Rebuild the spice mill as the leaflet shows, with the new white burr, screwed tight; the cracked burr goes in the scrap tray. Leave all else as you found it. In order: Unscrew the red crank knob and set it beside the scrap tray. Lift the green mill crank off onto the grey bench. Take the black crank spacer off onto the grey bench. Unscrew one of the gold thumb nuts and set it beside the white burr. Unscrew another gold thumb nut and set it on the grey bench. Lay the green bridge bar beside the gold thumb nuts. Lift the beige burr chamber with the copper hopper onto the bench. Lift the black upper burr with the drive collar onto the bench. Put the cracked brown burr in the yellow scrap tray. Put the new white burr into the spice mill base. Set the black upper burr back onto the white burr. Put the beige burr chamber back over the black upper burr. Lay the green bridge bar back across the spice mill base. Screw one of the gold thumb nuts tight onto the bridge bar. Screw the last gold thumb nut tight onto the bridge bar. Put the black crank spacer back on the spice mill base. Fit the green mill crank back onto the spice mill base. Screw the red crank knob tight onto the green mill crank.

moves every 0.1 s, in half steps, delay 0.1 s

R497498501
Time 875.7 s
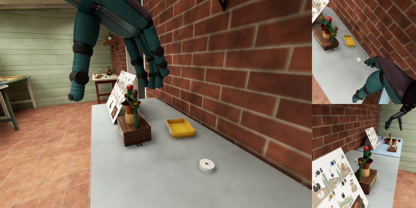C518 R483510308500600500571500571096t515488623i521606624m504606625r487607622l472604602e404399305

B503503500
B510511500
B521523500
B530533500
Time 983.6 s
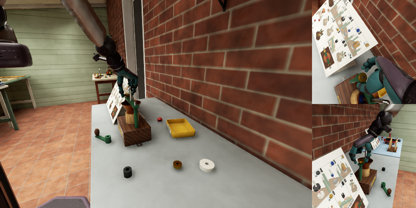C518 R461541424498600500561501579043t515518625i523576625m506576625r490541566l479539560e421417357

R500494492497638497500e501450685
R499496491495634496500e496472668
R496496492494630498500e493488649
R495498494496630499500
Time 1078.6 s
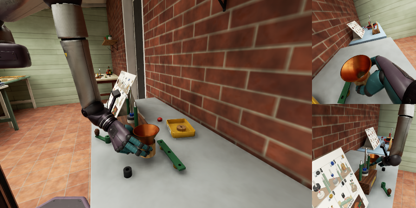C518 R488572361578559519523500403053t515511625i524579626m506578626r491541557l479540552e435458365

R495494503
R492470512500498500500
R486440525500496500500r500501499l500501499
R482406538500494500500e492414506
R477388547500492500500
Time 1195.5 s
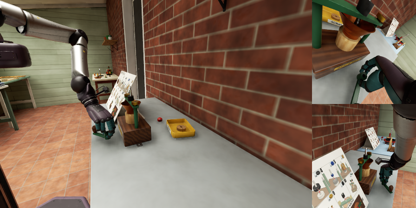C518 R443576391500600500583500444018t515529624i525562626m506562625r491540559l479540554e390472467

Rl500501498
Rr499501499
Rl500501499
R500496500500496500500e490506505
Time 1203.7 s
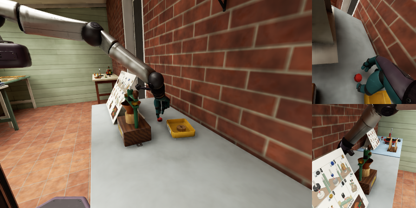C518 R502576442500600500530500596046t515516624i523577626m507577625r490540566l479539560e427473431

hold
R498498499
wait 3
R499498497
hold
hold
R500512500
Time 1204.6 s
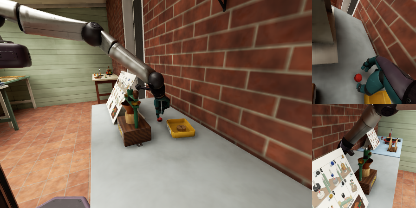C518 R502576442500600500530500596046t515516624i523577626m507577625r490540566l479539560e427473430

R500528500
R500538500
R500538500t500506500i500493500m500494500
R500526500t500512500i500487500m500488500
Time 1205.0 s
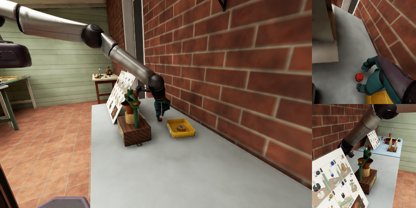C518 R502580443500600500529500596046t515516624i523577626m507577625r490540566l479539560e427476429

R498516499t500512500i500487500m500488500
Rt500511500i500490500m500488500
R498500499t500506500i500496499m500495500
Rt500502499m500500499
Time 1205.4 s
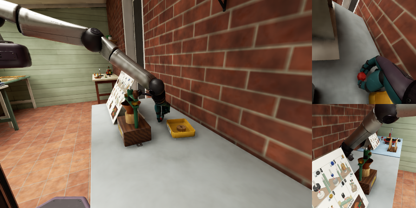C518 R502583443500600500530500596024t515526625i524565626m507565626r490540566l479539560e428480427

R498500499t501506498i499495498m500499498r500500499l500500499
Rt501511497i499493498m499496498r500500497l501500497
Rt502513496
Rt502512497i499492498m500495499r500500497
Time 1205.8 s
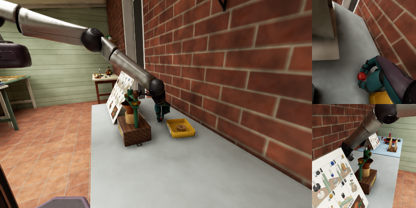C518 R502583443500600500530500596023t515527624i524565626m506565625r490540565l479539559e428480427

Rr500500497l501500497
hold
R497500501r500500497
Rr500500497l500500498
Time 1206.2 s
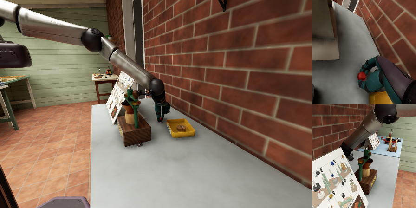C518 R502583443500600500530500596022t515527624i524565626m507564625r491540561l480539555e428480427

hold
hold
R496488499r499501498l500501498
R496474499
R498460499
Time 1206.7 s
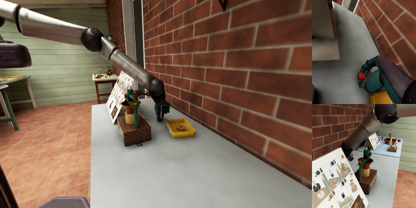C518 R502583443500600500530500595022t515527624i524564626m507564625r490540558l479540552e427480427

R498454499
R498464499r500502499l500501499
hold
hold
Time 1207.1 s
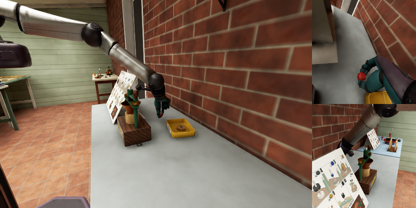C518 R502576443500600500530500596022t515527624i524564626m507564625r490542556l479541551e427474430

hold
hold
R490482491500470500500
R483466482500440500500
R475448471500406500500
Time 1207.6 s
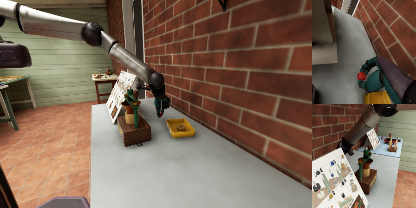C518 R502576443500600500527500596022t515527624i524564626m507564625r490542556l478541551e427474430

R469438465500388500500
R466434460500376500500
R464434460499376502500
R465440464499386502500
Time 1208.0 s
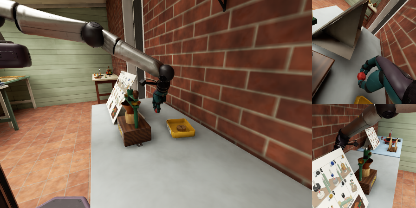C518 R498566438501600500469500595022t515527624i524564626m507564625r490542556l478541551e431476421

R468446469499402502500
R467452473500412500500
R463448470500406500500
R464444468499392502500e496480526
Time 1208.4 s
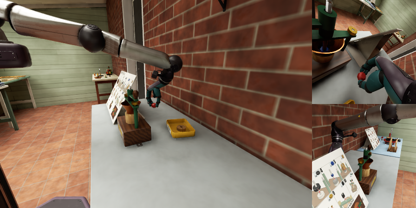C518 R494557433501600500420501560022t515527624i524564626m507564625r490542556l478541551e434481407

R468440469497390501500e489462582
R468444473497394501500
R470442474497400501500
R467436473500396500500
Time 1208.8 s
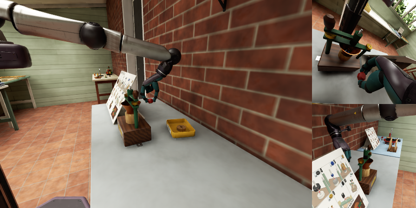C518 R489549428501600500400501504022t515527624i524564626m507564625r490542556l478541551e433476417

R464432468499386502500
R463428465498376499500
R463428463498372499500
R461426463496370499500
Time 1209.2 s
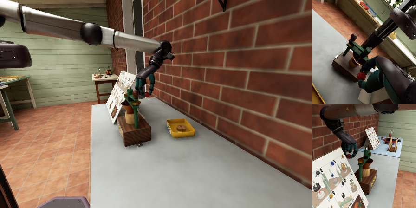C518 R484539423500600502417501444022t515527624i524564626m507564625r490542556l478541551e419471444

R460428460496370501500
R457432457496370501500
R454438452496372499500
R451448449496374499500e369462564
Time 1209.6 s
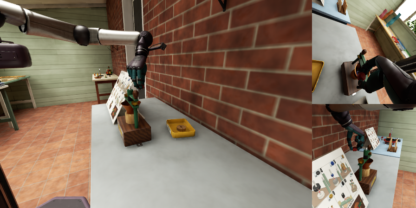C518 R479528417500600502477502403022t515527624i524564626m507564625r490542556l478541551e396469464

R450458447497378497500e393444546
R457478451495398496500
R464498460495424496500
R477506474496454499500
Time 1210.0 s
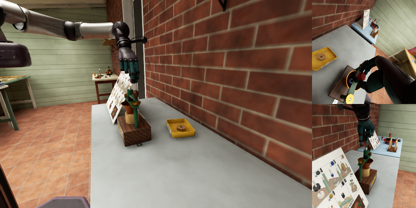C518 R471521410499600502544502410022t515527624i524564626m507564625r490543556l478541551e378460472

R488506486
hold
hold
hold
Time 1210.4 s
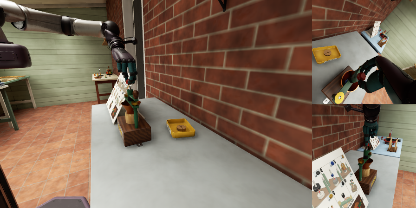C518 R468522407499600500562500421022t515527624i524564626m507564625r490543556l478541551e376455473

hold
hold
R501500496
R501502496
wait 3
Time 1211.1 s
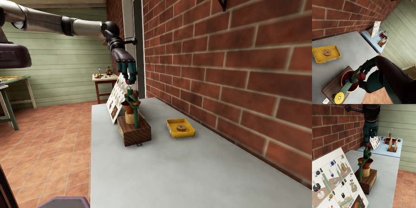C518 R468522407500600500561500421022t515527624i524564626m507564625r490543556l478541551e376455473

R499504496
R500508494
R500512494
R501512496
R501510498
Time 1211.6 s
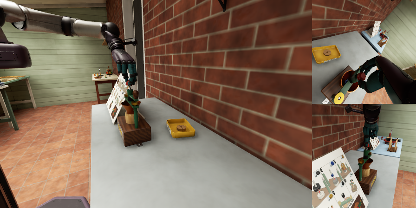C518 R468524406499600500561500421022t515527624i524564626m507564625r490543556l478541551e376456473

hold
hold
hold
R499506497t503514496i498490497m500494497l500501500
R499512497t503519494i498488496m499492496
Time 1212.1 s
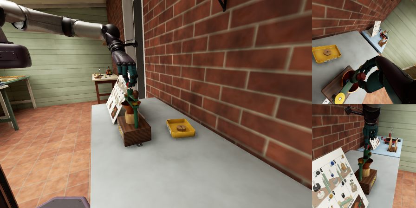C518 R469525407500600500561500421022t515527624i524564626m507564625r490543556l478541551e376456473

R499512497501506498500t503520494i498487496
R501506498501516498500m499492497e499528502
R500502500500550500500e505564497
R500502500500584500500
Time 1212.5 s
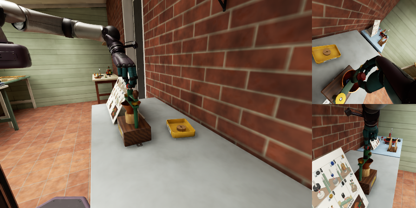C518 R469527407500600500559500419021t515528624i524564625m506563624r490543556l478542551e376458473

R500502500500614500500e558566476
R501502498500632500500
R501502498499640502500
R501502498501644503500e625502436
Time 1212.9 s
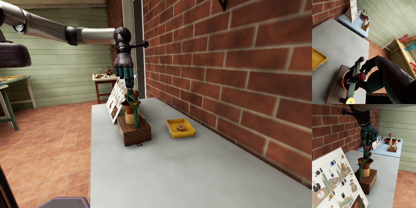C518 R469527407501600500507500400021t513528624i525564625m506563624r490543556l478542551e383469470

R501502498501644503500t506520494i497487496
R501502496502644501500e624454417
R501502496502644501500
R501502496502644501500
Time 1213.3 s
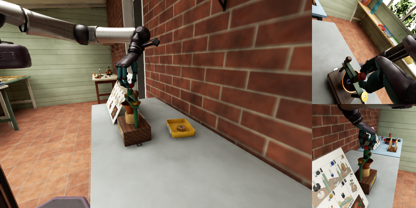C518 R469527407501600500432500427021t514528624i524564625m506563624r490543556l478542551e403467460

R501502496502644501500
R501500496504644501500e586366384
R501500496504644501500e574330370
R501500496504646499500
